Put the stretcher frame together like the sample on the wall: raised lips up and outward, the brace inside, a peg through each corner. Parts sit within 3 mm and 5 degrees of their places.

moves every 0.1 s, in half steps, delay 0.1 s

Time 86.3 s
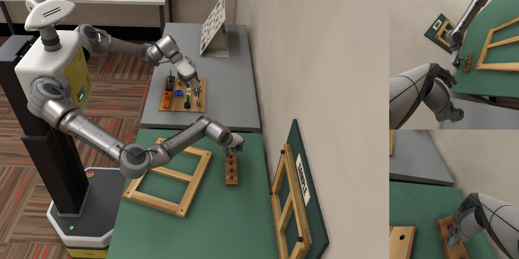C543 R542771500499600500578501563009t517532622i518568624m507547580r489543571e446715440 L497728563530595506441514580063t512489634i526409636m507410635r489457571e437729647

hold
R499500498
hold
hold
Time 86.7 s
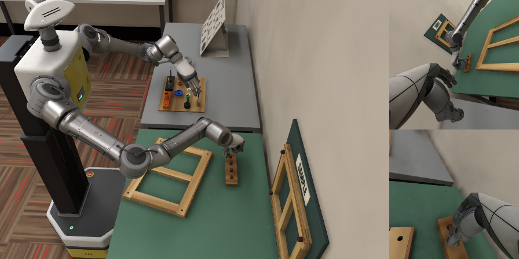C543 R542771500500600500578500563009t517533622i519568624m507547581r489543571e446715440 L497728562530595506441514580063t512489634i526409636m507410635r489457571e437729647

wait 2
R496496498 L496498498
L496498498
hold
R497498499
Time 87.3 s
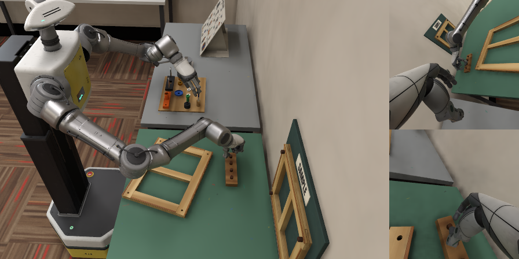C543 R542771499500600500578500563009t517533622i519568624m507547581r489543571e446715440 L496728562530595506441514580063t512489634i526409636m507410635r489457571e437729647

hold
R497500499
R497510499
R497520499
R497524499
R498520501
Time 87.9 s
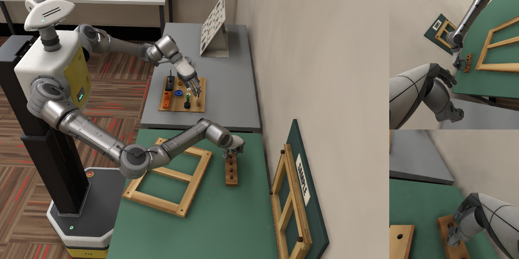C543 R542774499500600500578500563009t517533622i519568624m507547581r489543571e446717441 L496728562530595506441514580063t512489634i526409636m507410635r489457571e437729647

R497512499
hold
hold
R497498499
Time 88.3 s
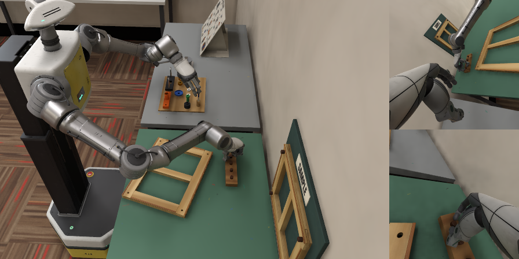C543 R542776499500600500578500563009t517533622i519568624m507547581r489543571e445718441 L496728562530595506441514580063t512489634i526409636m507410635r489457571e437729647

Rt500502500i499498500
Rt501505500i500495500
L497498499
Rt501505500i501495500
Rt500502500i500498500
Rt500502499i500497498m500500499
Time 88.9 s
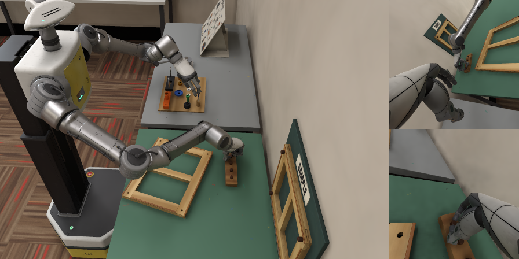C543 R542776499500600500578500563002t517537622i519564624m507547581r489543571e446718441 L496728562530595506441514580063t512489634i526409636m507410635r489457571e437729647

Rt500504498i500495497m500500496r500500497
hold
Rt501505499i501495499m500500496r500500497
Rt500505499m500500497r500500497
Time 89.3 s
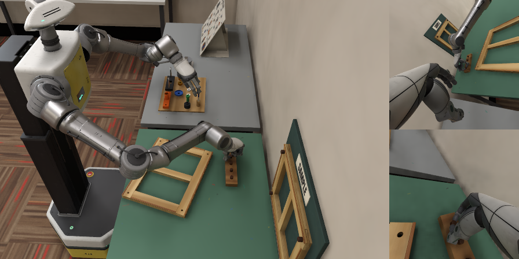C543 R542776499500600500578500563001t518538622i519563623m507547577r489544568e445718441 L496728562530595506441514580063t512489634i526409636m507410635r489457571e437729647

Rt500505499m500500497r500500497
Rm500500497r500500497
R497490499m500500497r500501497
R497482499
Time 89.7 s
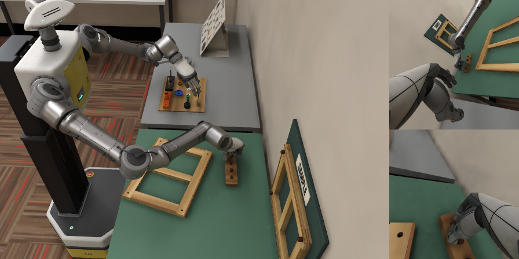C543 R542776499500600500578500563001t518538622i519563624m507547573r489544565e445718441 L496728562530595506441514580063t512489634i526409636m507410635r489457571e437729647

R498476501m500501497r500501498
R498474501
R498470501
R497468499
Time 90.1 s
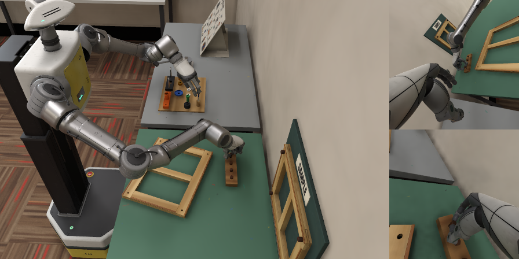C543 R542772499500600500578500563002t518538622i519563624m507548570r489545562e446716440 L496728562530595506441514580063t512489634i526409636m507410635r489457571e437729647

R497478499
hold
R498496501
hold
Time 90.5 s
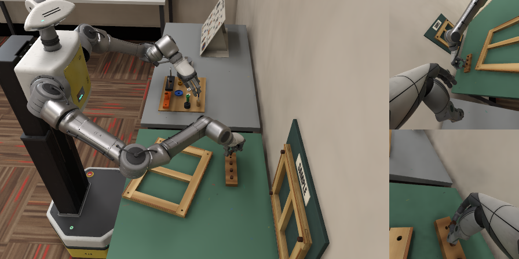C543 R542768499500600500578500563002t518538622i519563624m507548570r489545562e446714439 L496728562530595506441514580063t512489634i526409636m507410635r489457571e437729647

hold
hold
R481486503500496500500
R459474507500492500500
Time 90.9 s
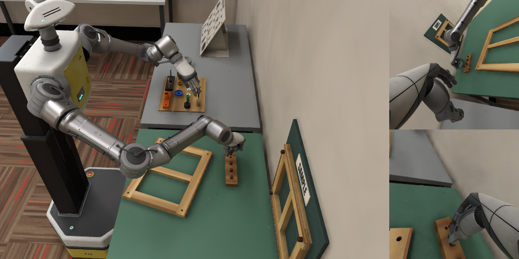C543 R542768499500600500577500563002t518538622i519563624m507548570r489545562e446714439 L496728562530595506441514580063t512489634i526409636m507410635r489457571e437729647

R430478513500486500500e478496457
R409490520500482500500
R398502522500480500500
R406508520501480502500
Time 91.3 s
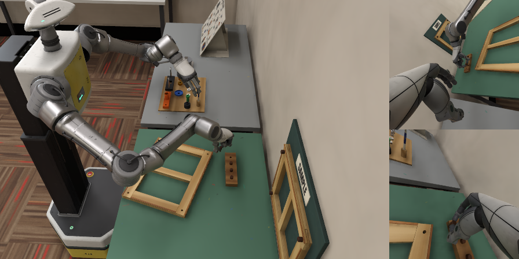C543 R527765502501600500571499571002t518538622i519563624m507548570r489545562e441714431 L496728562530595506441514580063t512489634i526409636m507410635r489457571e437730647

R435522513499486503500
R467532507
R489526505501498502500
R494510502501498502500
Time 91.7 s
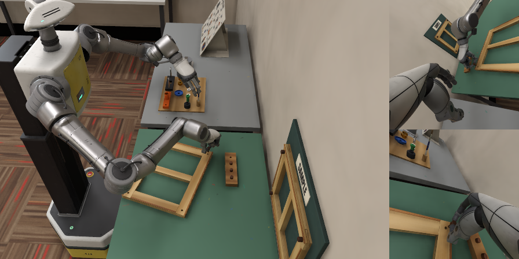C543 R516770505500600500565500576002t518538622i519563624m507548570r489545562e436718425 L496728562530595506441514580063t512489634i526409636m507410635r489457571e437730647

hold
R497496499
hold
R498504501503500498500
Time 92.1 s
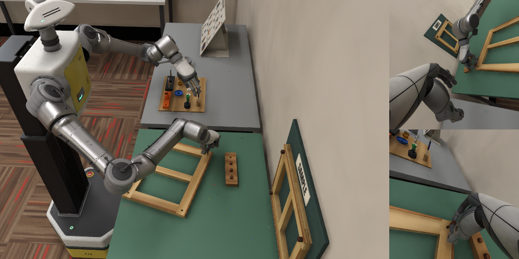C543 R516770504500600500564500577002t518538622i519563624m507548570r489545562e435718425 L496728562530595506441514580063t512489634i526409636m507410635r489457571e437729647

R497510499506500494500
hold
hold
hold
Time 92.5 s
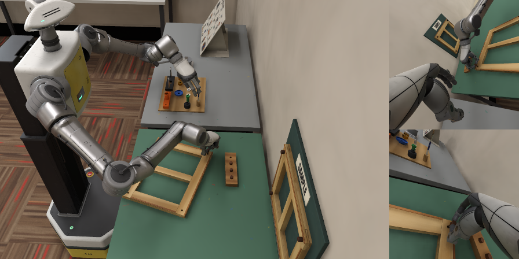C543 R516772504502600503564497577002t518538622i519563624m507548570r489545562e434720424 L496728562530595506441514580063t512489634i526409636m507410635r489457571e437730647

hold
hold
hold
R498500501
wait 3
R498500501501500502500
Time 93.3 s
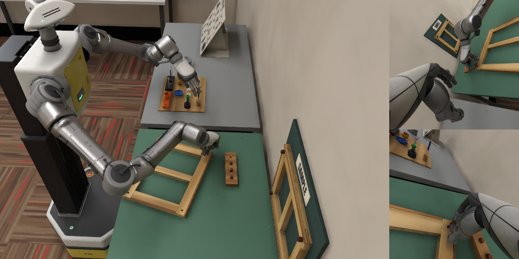C543 R516772505502600502564497576002t518538622i519563624m507548570r489545562e434720425 L496728562530595506441514580063t512489634i526409636m507410635r489457571e437729647

R497502499503500505500
R497504499
R497506499
hold
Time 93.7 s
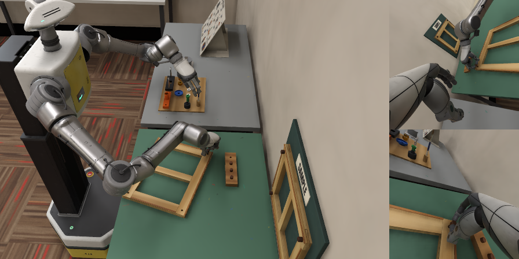C543 R516773505500600504564497577002t518538622i519563624m507548570r489545562e434720425 L496728562530595506441514580063t512489634i526409636m507410635r489457571e437729647

hold
hold
R498504501
R498510501
